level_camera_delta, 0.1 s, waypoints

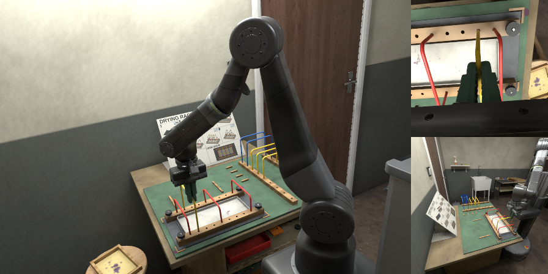R -100 532 801, 0 100 0, -91 0 -41, 5. Base. Camera 690, -4 37 93, 99 10 0

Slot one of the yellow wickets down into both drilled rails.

R501506500500501500495 B500499500
